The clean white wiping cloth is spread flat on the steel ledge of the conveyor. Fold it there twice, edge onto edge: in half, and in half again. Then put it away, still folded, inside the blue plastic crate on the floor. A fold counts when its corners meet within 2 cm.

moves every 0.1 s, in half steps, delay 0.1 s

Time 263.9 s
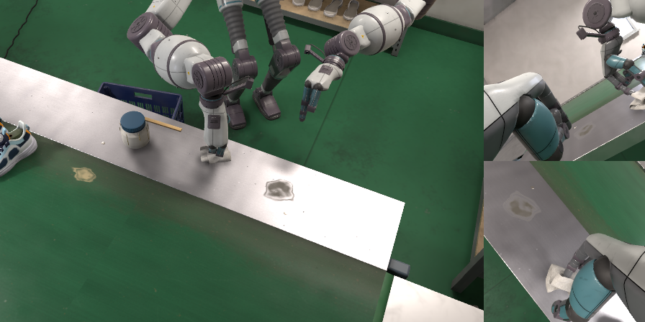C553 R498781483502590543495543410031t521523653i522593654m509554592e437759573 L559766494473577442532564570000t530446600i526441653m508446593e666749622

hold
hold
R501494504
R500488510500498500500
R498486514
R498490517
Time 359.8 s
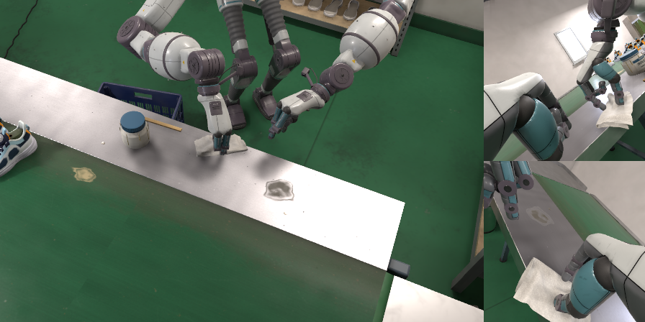C553 R498791486500600498524498403015t521533654i523583655m509554593e422779595 L537777485455579459558561553000t530445600i526441653m508446593e645717604

R500506497502468499500
R500506497502470499500
R499506496499470498500t499500500
R500506497499468498500
R500504497499468498500t499500499
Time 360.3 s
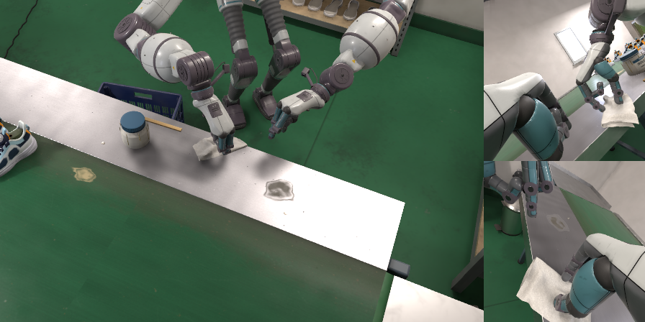C553 R498791486501600498550498414016t521533654i523583655m509554593e421776595 L537777485455579459558561553000t530445600i526441653m508446593e645717604

R502504496499468498500t499499499
R504506495502468499500
R505504496502470499500
R503504498500470500500
R502504496500470500500
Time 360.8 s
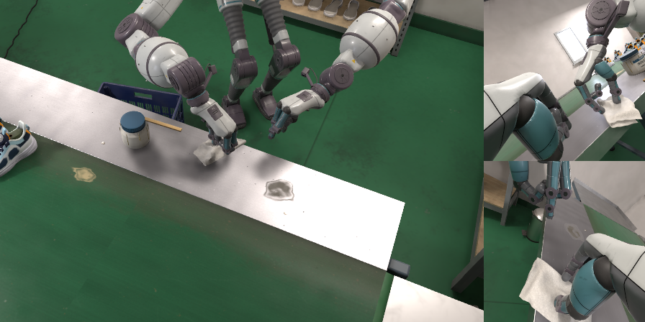C553 R499791485501600499575498434016t521532653i523583655m509554593e423774591 L537777485455579459558561553000t530445600i526441653m508446593e645717604

R504504495500470500500
R505506496499470498500
R503504498500472497500
R502504499502484499500t500501501
R500506497
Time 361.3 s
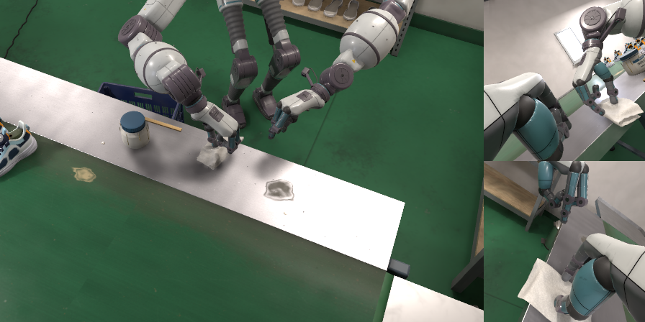C553 R500791485502600499590498457016t521532653i523583655m509554593e426773587 L537777485455579459558561553000t530445600i526441653m508446593e645717604

hold
hold
R502484499 L519490508497488502500
R500466500499502498500t500497500i499503500 L540478520494478505500
R504462505498514497500 L558472524492472506500
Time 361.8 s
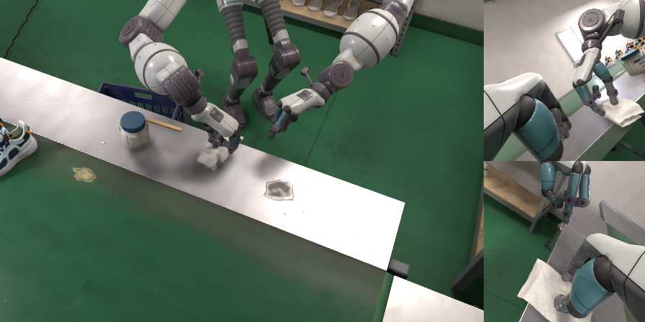C553 R500789484502600499590498457015t521533654i523583655m509554593e426772587 L539776486457578455555562556000t530445600i526441653m508446593e653726609

R503474510498528497500 L556468525490472507500
R501488512496534495500 L552470523490472507500
R500496510496534495500 L551472521492472506500e524612552
R500498510496534495500 L547476519492472506500e514592545
R503496510496536495500 L540478517491476504500e505574536
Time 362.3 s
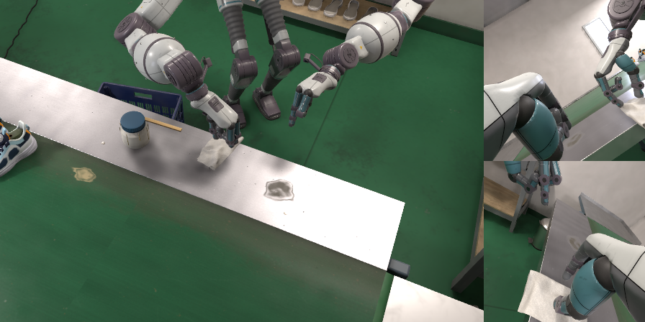C553 R501784487505600496575494434020t521530654i522586655m509554593e420774593 L554768492466572440536569563000t530445600i526441653m508446593e664756623

R502498513495536496500 L524488509494486502500
R502500513495534496500 L507498502
R504502512495534496500
R504502512493534498500
R504500515493534498500
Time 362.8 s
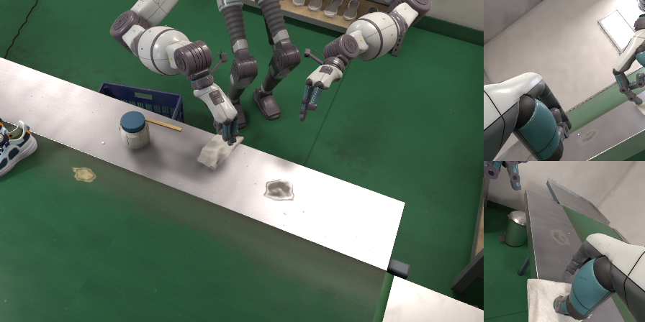C553 R502783489506599490552488415020t521530654i522586655m509554593e417776598 L559765494470570435529572564000t530445600i526441653m508446593e664762626

R505500516492534499500
R506502515490534500500
R508502514489534498500 L500500500
R509504516487534500500
R509504518486532501500
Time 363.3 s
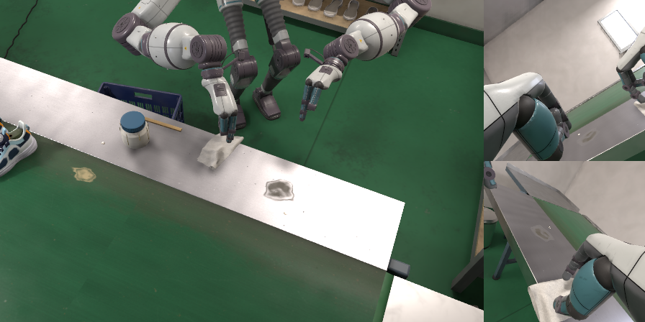C553 R503783493504598479518478404020t521530654i522586655m509554593e419783602 L559765494470570435529572563000t530445600i526441653m508446593e664762626

R509504518486532501500
R510504517484532502500
R510504517482530503500
R510506517481528504500
R512508519478526504500
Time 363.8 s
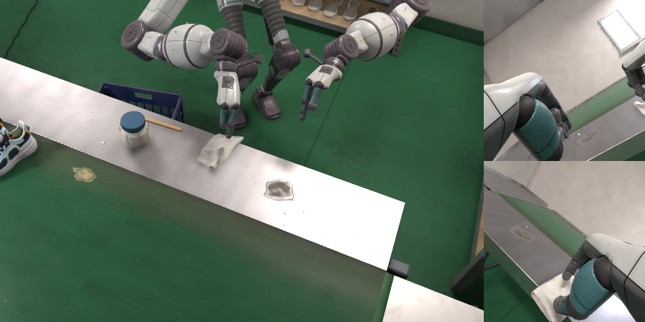C553 R505783497496593464489463408020t521530654i522586655m509554593e426793604 L559765494470570435529572563000t530445600i526441653m508446593e664762626

R513508520476524505500e524530509
R511508522473518508500e514524512
R510510520471512512500e504522519
R509512518470510513500e502520523
R509512516470508513500
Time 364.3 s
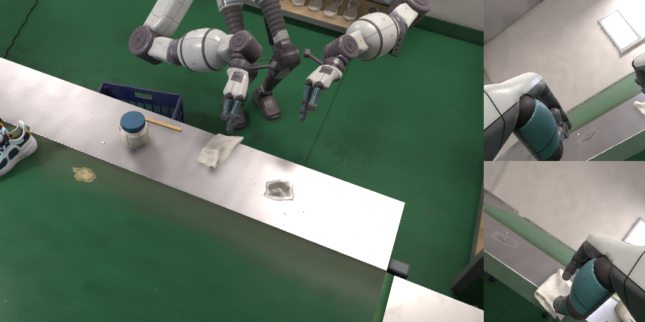C553 R507784502483581443477441423020t521530654i522586655m509554593e429800609 L559765494470570435529572563000t530445600i526441653m508446593e664762626

R509516516471508515500
R510516513471508515500
R508520511470508513500
R506522511470508513500
R506530511470510513500
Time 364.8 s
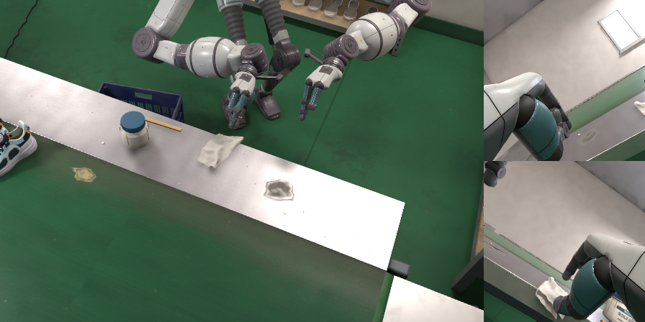C553 R508787505471559425479419445020t521530654i522586655m509554593e430805615 L559765494470570435529572563000t530445600i526441653m508446593e664762626

R506536508471510512500e514520515
R503540498482506509500
R496540488
R496526491
hold
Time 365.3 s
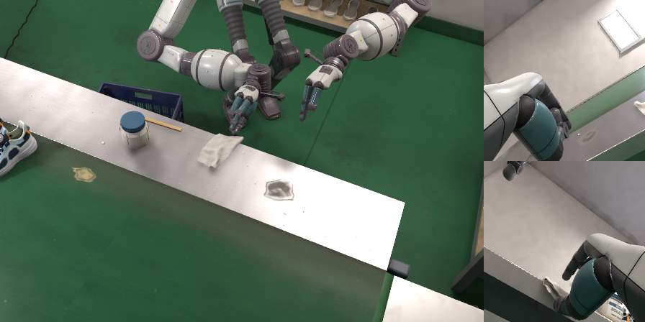C553 R508795505463543418482410460020t521530654i522586655m509554593e433809618 L559765494470570435529572563000t530445600i526441653m508446593e664762626

hold
hold
R496506501i500499500
R493508500t501497500i500503500
R493508498t500494500i499507500
R495504494t500494500
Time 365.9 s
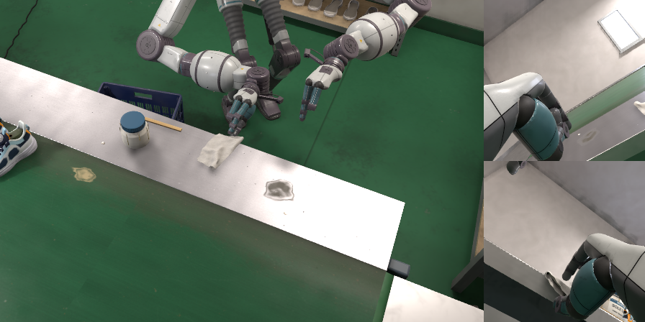C553 R508797505463544418482410460020t521529654i522586655m509554593e432809619 L559765494470570435529572563000t530445600i526441653m508446593e664762626

R494502489i499504499
R494500485
R494500482
R491500482
R494500489
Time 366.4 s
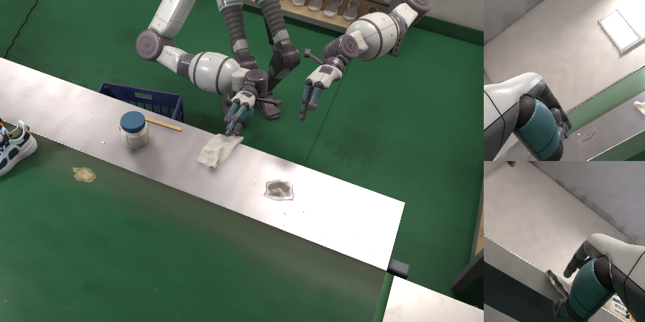C553 R506797501463544418482410460029t521524654i522593654m509554593e432808618 L559765494470570435529572563000t530445600i526441653m508446593e664762626

hold
R500500500
hold
hold
R499500496e498494494
R497498492499500498500
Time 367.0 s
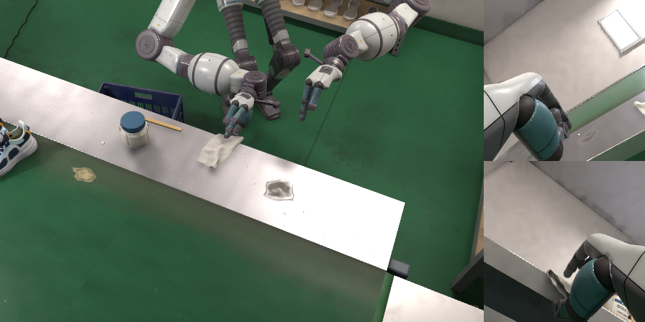C553 R505797500463544418482410460029t521524654i522593654m509554593e432808618 L559765494470570435529572563000t530445600i526441653m508446593e664762626

R494498489
R494500489
R496500491
hold
hold
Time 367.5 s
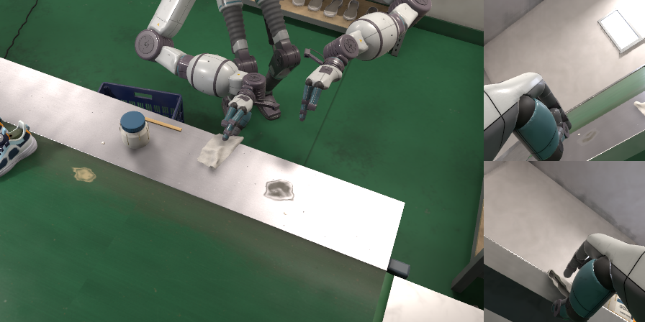C553 R504797498463543418482410461029t521524654i522593654m509554593e432807617 L559765494470570435529572563000t530445600i526441653m508446593e664762626

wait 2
R502496499t500504499i500499500
R503492500501500502500t500507499i500495500
R501492502t500507500i501492501
R500492503t500508500i501490500
R501492502t500503500i500495500
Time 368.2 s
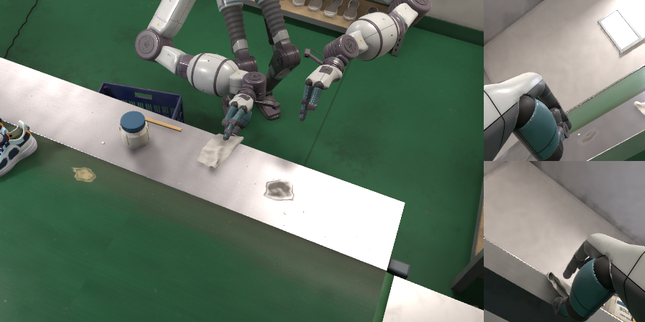C553 R504796498463544418482410460021t521530653i522589655m509554593e432807616 L559765494470570435529572563000t530445600i526441653m508446593e664762626

R501492502t500503500i500495500
R501492502t500499500i500499500
R498492501t501504499i501494499m500500499
R500492500t500501500i500498500m500500501
R500492500t500501500i500497500m500501500
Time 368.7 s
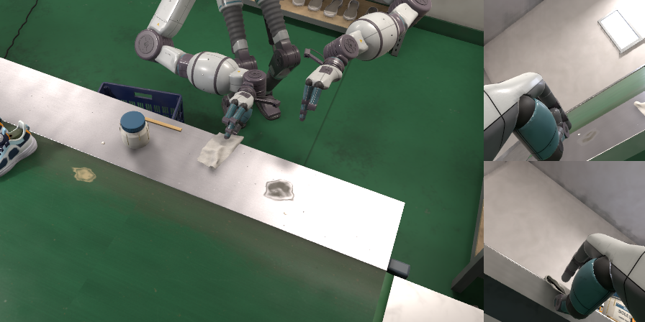C553 R505793498463544418482410460012t521535653i523580654m509554592e431806616 L559765494470570435529572563000t530445600i526441653m508446593e664762626

R500490500t501505499i501494499m500500498
R500492500t500501500i500501500m500501500
R500496500m500500501
hold
hold
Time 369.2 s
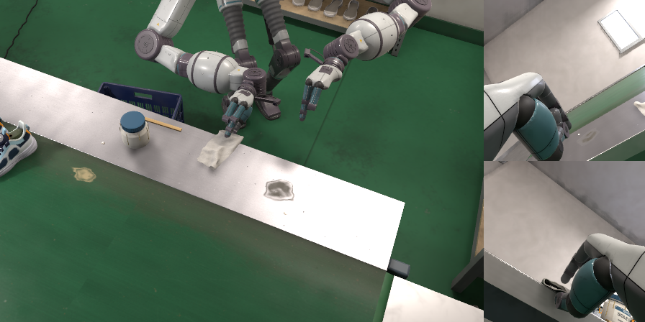C553 R505792498463544418482410460010t522536653i523579655m509555593e431806616 L559765494470570435529572563000t530445600i526441653m508446593e664762626

hold
R501500502t500502500i500497500
R501502504500500497500t500504500i501495500
hold
R500502503t500503500i501495500
R502502503t499503500i500496500
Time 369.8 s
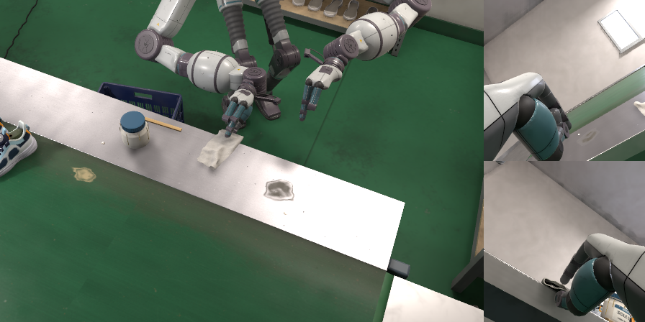C553 R505792499463544418481410460005t522540653i524575655m509555593e432806616 L559765494470570435529572563000t530445600i526441653m508446593e664762626

R502502503i500495500
R502502503t500503500i500495500
Rt500503500i500495500
R501502502t500504500i500495500
Rt500504500i501494499e496496495
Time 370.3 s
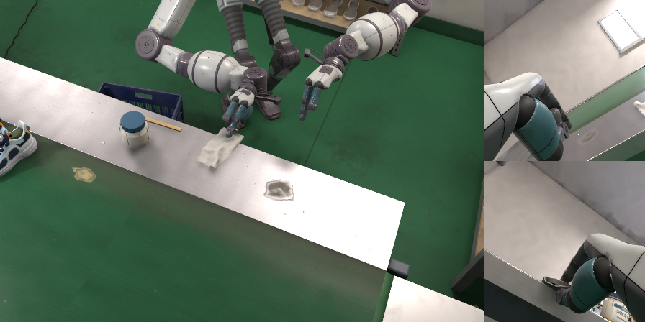C553 R505792500463544418481410460000t521544653i525568655m509555593e432807616 L559765494470570435529572563000t530445600i526441653m508446593e664762626

Rt500504500i501494499
Rt500504500i501495499
R500500500t500505500
Rt500507500
Rt501506498i501493498m500500499
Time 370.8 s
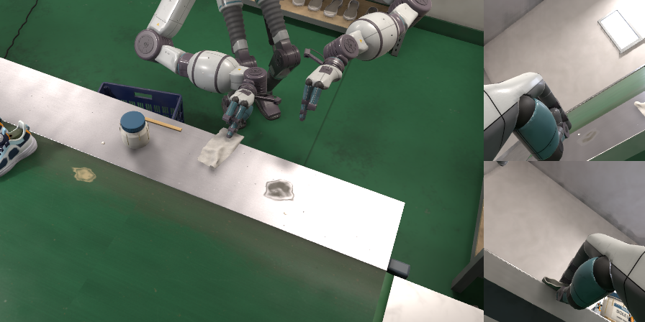C553 R505793500463544418481410460000t521546654i525566655m509555593e431806616 L559765494470570435529572563000t530445600i526441653m508446593e664762626

Rt501512496i502488496m500500496
Rt502516495i503483494
Rm500500496
Rm500500496
Rm500500496
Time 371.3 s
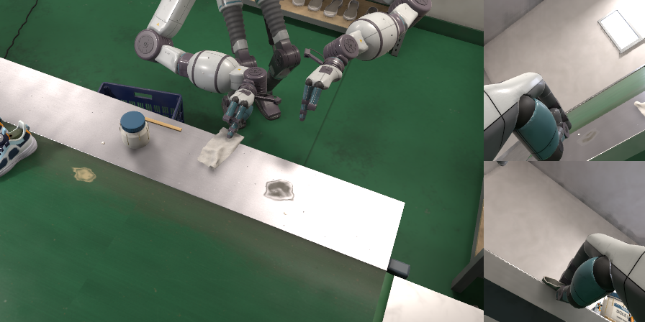C553 R505793500463544418481410460000t522546654i526565655m509555587e431806616 L559765494470570435529572563000t530445600i526441653m508446593e664762626

Rm500500496
Rm500500496
Rm500500496
Rm500500496
Rm500501497
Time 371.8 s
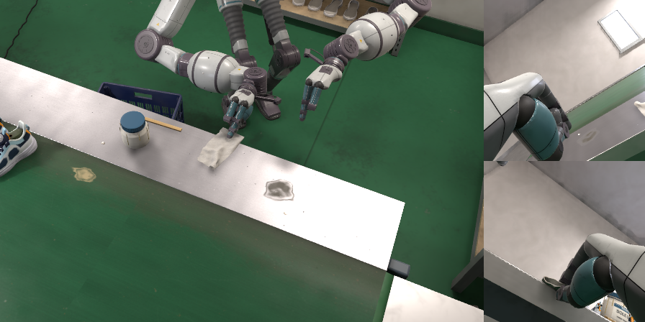C553 R505793500463544418481410460000t522546654i526565655m509555581e431806616 L559765494470570435529572563000t530445600i526441653m508446593e664762626

Rm500501498
hold
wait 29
R496480495502504493500
R494458492507508482500
R493444488513510478500
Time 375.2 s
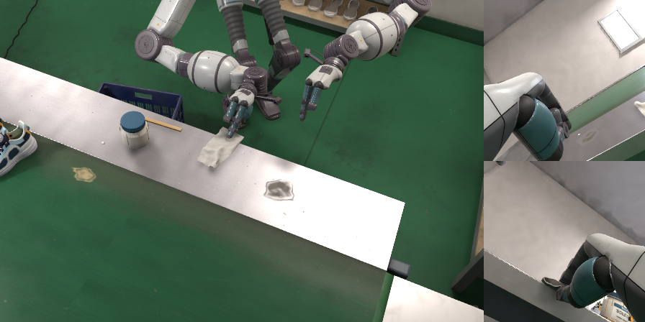C553 R505790499463547419477412459000t522546654i526565655m509556579e434807614 L559765494470570435529572563000t530445600i526441653m508446593e664762626

R492442489519510476500e533498467
R490442487523508478500
R490444487528506481500
R493446488530504483500 L500500500
R493446488530504483500e541482449
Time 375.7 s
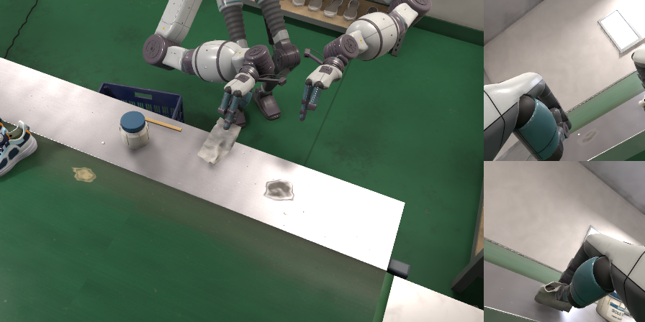C553 R502775496470569434457429445000t522546654i526565655m509556579e444806604 L559765494470570435529572563000t530445600i526441653m508446593e664762626

R492446489531504481500e542476443
R492444489531504481500e545470441
R493444488531502484500
R493446488530502487500
R493452490529502488500
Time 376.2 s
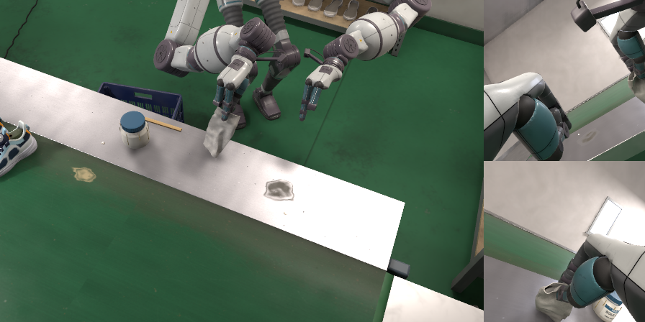C553 R501761494481589458446455429000t521546654i526565655m509556579e456797588 L559765494470570435529572563000t530445600i526441653m508446593e664762626

R495460494524500489500
R498476497514500492500
hold
hold
hold
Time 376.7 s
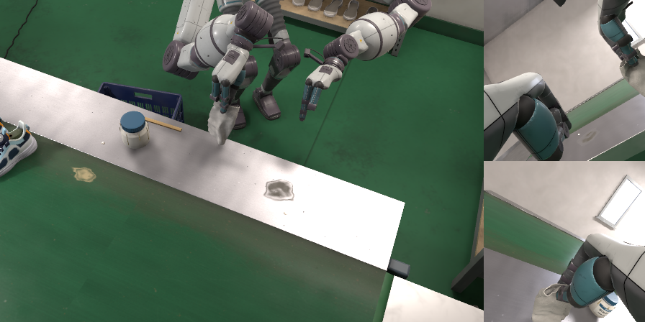C553 R500755493487595472443469424000t521546654i526565655m509556579e461793582 L559765494470570435529572563000t530445600i526441653m508446593e664762626

hold
hold
hold
hold
hold
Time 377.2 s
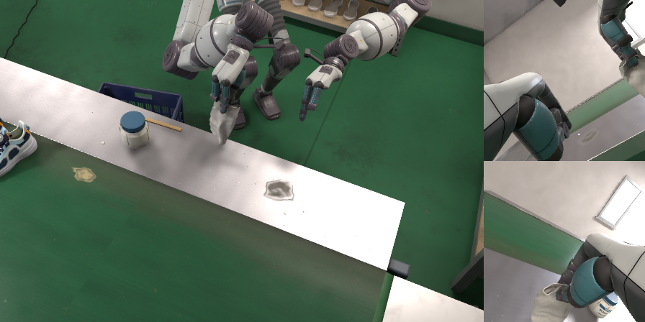C553 R500755493487595471443469424000t521546654i526565655m509556579e461793582 L559765494470570435529572563000t530445600i526441653m508446593e664762626

hold
hold
hold
hold
hold
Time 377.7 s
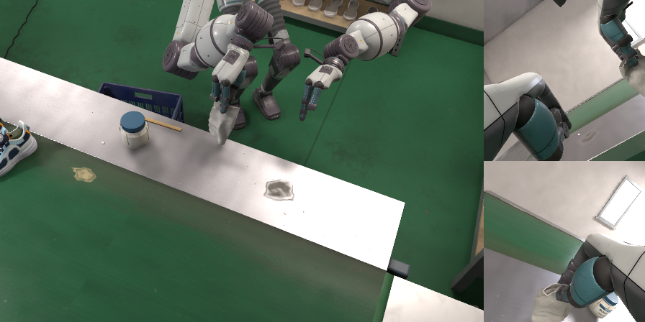C553 R500755493487595471443469424000t521546654i526565655m509556579e461793582 L559765494470570435529572563000t530445600i526441653m508446593e664762626

hold
hold
hold
hold
hold
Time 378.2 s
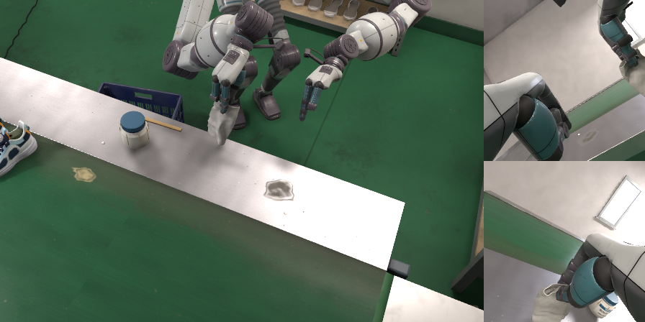C553 R500755493487595471443469424000t521546654i526565655m509556579e461793582 L559765494470570435529572563000t530445600i526441653m508446593e664762626

hold
R501500504498492497500
R499502508495486494500
R497502512493484490500
R498502511492484489500
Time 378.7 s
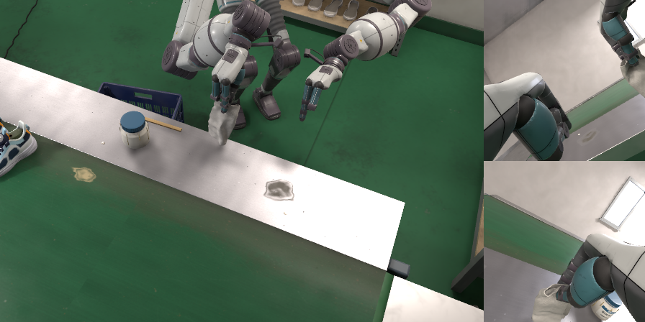C553 R501755494492595468448469421000t521546654i526565655m509556579e459796586 L559765494470570435529572563000t530445600i526441653m508446593e664762626

R498504511493484490500
R498504511493484490500
R498504511494484489500
R499502508496486491500
R499500506496492495500
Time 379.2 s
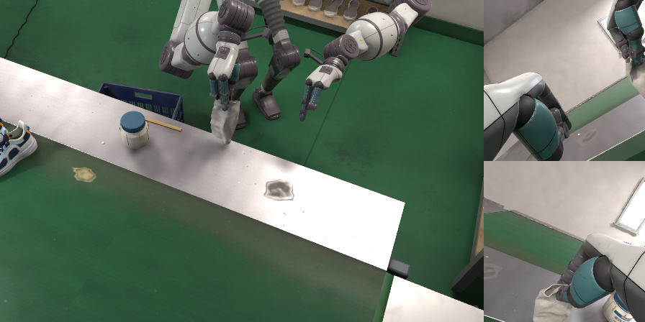C553 R501756497505593463456468416000t521546654i526564655m509556579e455801592 L559765494470570435529572563000t530445600i526441653m508446593e664762626

hold
hold
hold
hold
hold
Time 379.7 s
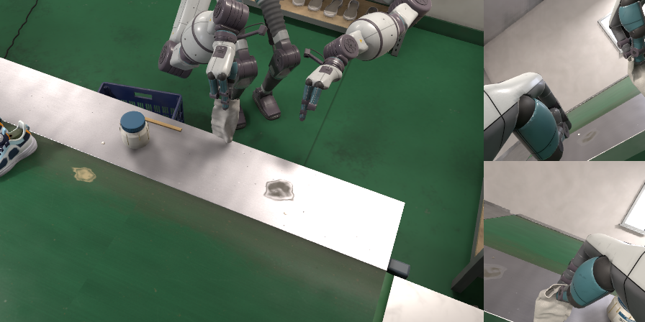C553 R501756497508592461459468415000t521546654i526564655m509556579e455802594 L559765494470570435529572563000t530445600i526441653m508446593e664762626

hold
hold
hold
hold
R496512488
R490522477500500497500
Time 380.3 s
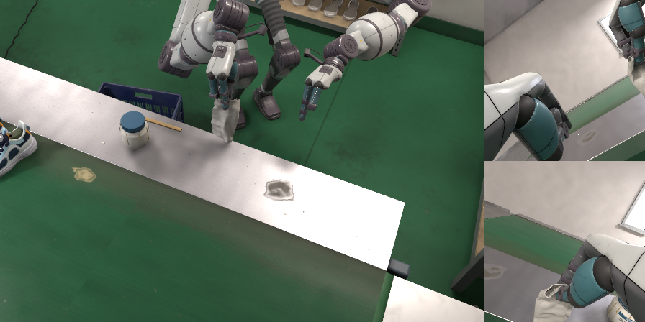C553 R501756497508592461459468415000t521546654i526564655m509556579e455803594 L559765494470570435529572563000t530445600i526441653m508446593e664762626

R488528474
R488528474
R488528474
R488526474
R486528475
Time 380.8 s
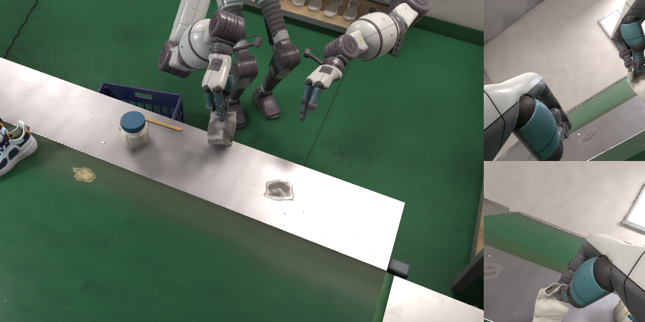C553 R498763491509592462458469415000t521546654i526564655m509556579e454804596 L559765494470570435529572563000t530445600i526441653m508446593e664762626

R488530477
R489530476
R488528474498500501500
R488528474497500502500e487504510
R489526476494500502500
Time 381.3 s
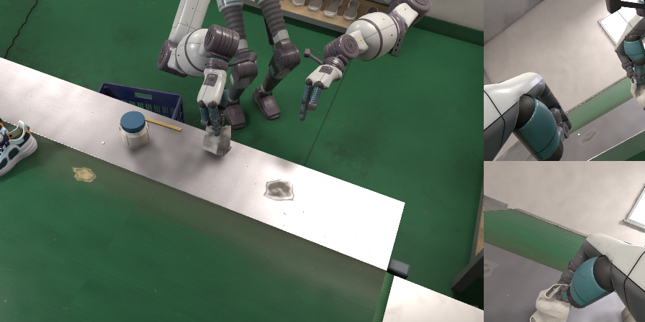C553 R494771483509592462458468415000t521546654i526564655m509556579e452806599 L559765494470570435529572563000t530445600i526441653m508446593e664762626

R488528477
R490524480496500501500
R495514486
R499504496
hold
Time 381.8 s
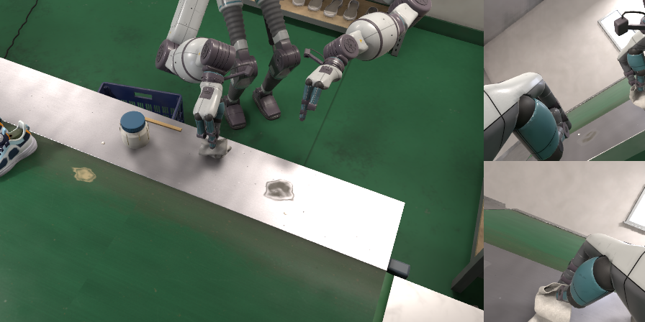C553 R492777478508591459459465416000t521546654i526564655m509556579e451807601 L559765494470570435529572563000t530445600i526441653m508446593e664762626

hold
hold
hold
R496502488504500499500
R490504477509502496500
R490506473511502494500
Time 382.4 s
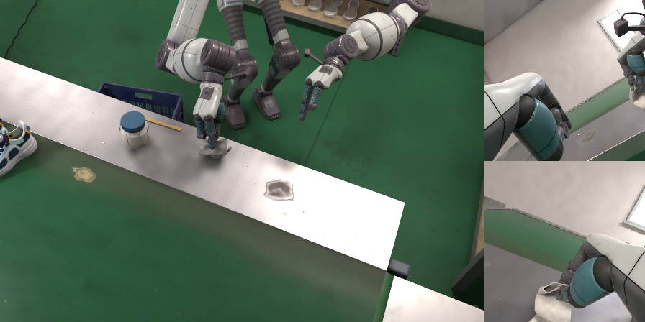C553 R492777477508591460459466415000t521546654i526564655m509556579e451807601 L559765494470570435529572563000t530445600i526441653m508446593e664762626

R490508473512500496500
R490508473509500496500
R491510474508500497500
R490514477508500497500
R493514480508500497500
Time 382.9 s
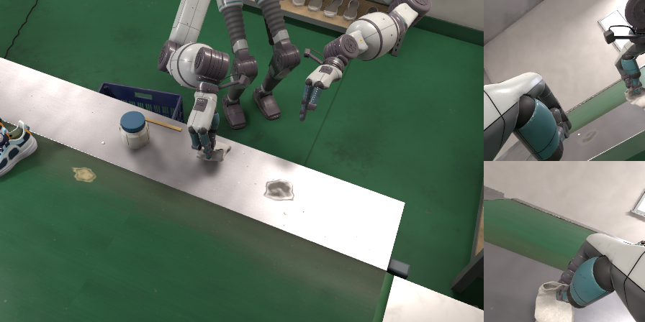C553 R489780469512594469457477413000t521546654i526564655m509556579e454802594 L559765494471570435529572563000t530445600i526441653m508446593e664762626

R496508488503500498500
hold
hold
hold
hold
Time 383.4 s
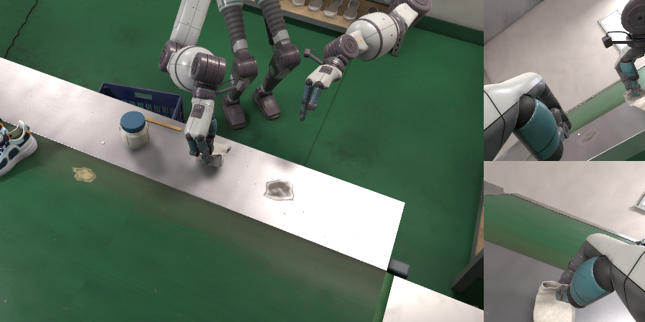C553 R488782467513595472456480412000t521546654i526564655m509556579e455801593 L559765494470570435529572563000t530445600i526441653m508446593e664762626

hold
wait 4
R494504492505506496500 L488502494502512499500
R489506486510512493500 L473502488503526498500
R488510481511514492500 L464504482503534498500
R490510480511516494500 L457506480506536498500
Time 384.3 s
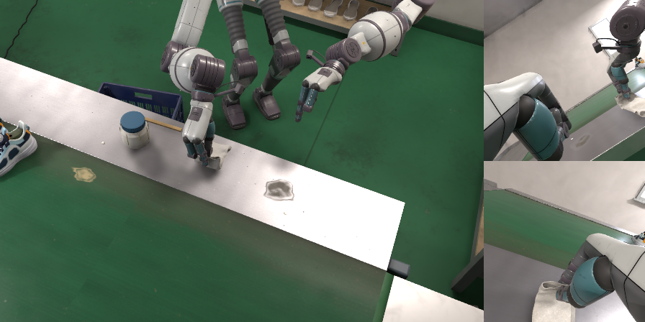C553 R487783465516596476450487415000t521546654i526564655m509556579e458800590 L553766492462571441540570559000t530445600i526441653m508446593e664749621

R490510483512516496500 L452508476506536498500
R492510483512514496500 L447508473505536496500
R494512485514512495500 L439514469505534496500
R495512486512512496500 L431516465505530496500
R497506492507508500500 L425522467505522496500
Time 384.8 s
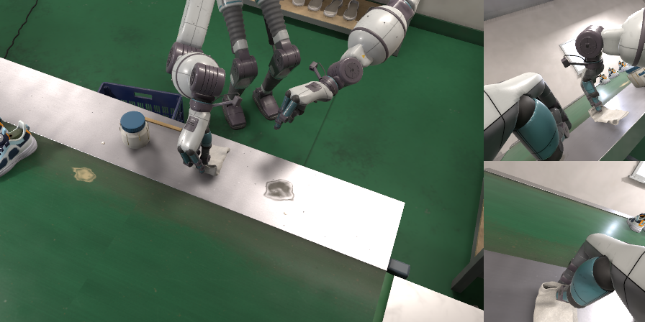C553 R485786461517597485439499421000t521546654i526564655m509556579e464795583 L537769485447574458558567545000t530445600i526441653m508446593e645714604

R499502498 L421522469503514498500
L421526469
L423528471e420534470
L422534473500500500500e428556477
L427534473e432568483
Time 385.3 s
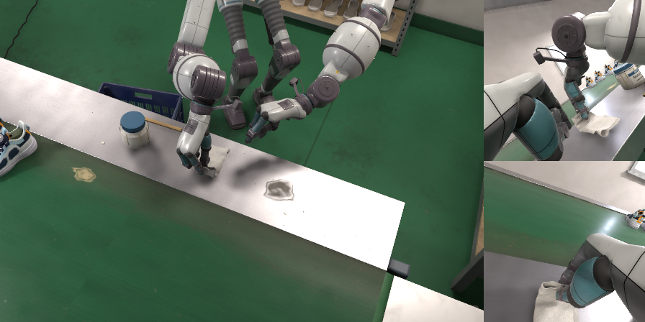C553 R485786460517598486438499422000t521546654i526564655m509556579e464794583 L515776477445575464562566542000t530445600i526441653m508446593e620719595

L439534476e442564489
L454524482e451542492
L476514491e476528498
hold
hold
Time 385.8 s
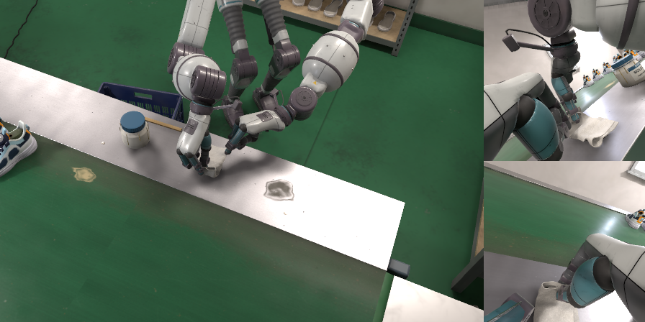C553 R484786461517598486438499422000t521546654i526564655m509556579e464795583 L505782473445575463562566542000t530445600i526441653m508446593e610729593

hold
L500500500
R500500500
L499502498
L495504496498502501500
L490506497497502502500
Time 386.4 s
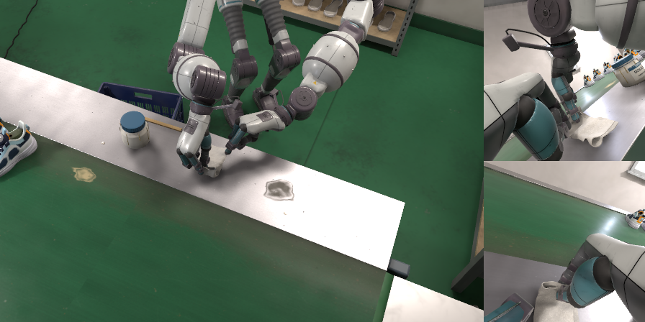C553 R485786461517598486438499422000t521546654i526564655m509556579e464795583 L505782472445575463562566542000t530445600i526441653m508446593e609730593

L489506496496502505500
L492506496496502505500e488530501
L492506496498502504500e490528503
L492506496498502504500e487524502
L492508496e487520502
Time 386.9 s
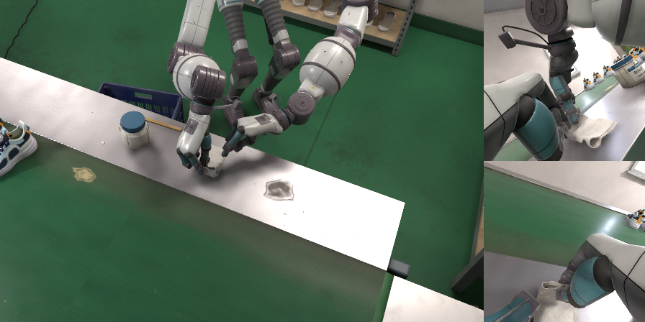C553 R485786460517598486438499422000t521546654i526564655m509556579e464794583 L503783471442572462560569539000t530445600i526441653m508446593e606735593

L494508495498500501500
L493508498498500501500
L490508497
L492508496498500501500
L492508496
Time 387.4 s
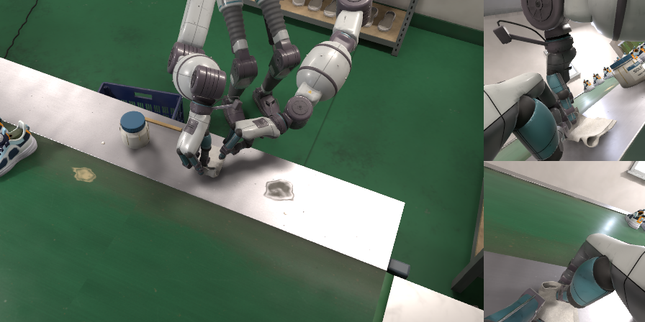C553 R485786461517598486438499422000t521546654i526564655m509556579e464794583 L500785470440571462560571538000t530445600i526441653m508446593e603739593

L495508496e488518501
L495508496e488520501
L495510496
L494508495
L495510496
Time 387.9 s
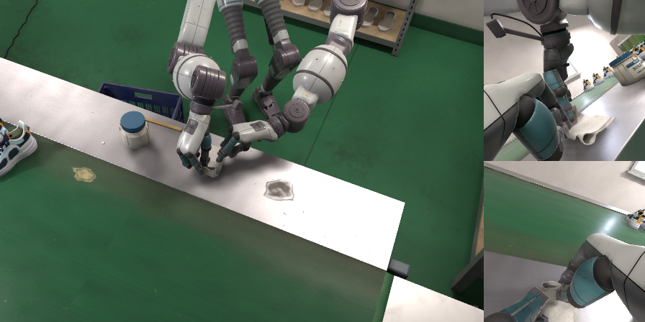C553 R485786460517598486438499422000t521546654i526564655m509556579e464794583 L499788469440570462559571538000t530445600i526441653m508446593e598743594

L496510498
L500510497
L499508498
L497508500
L498508501
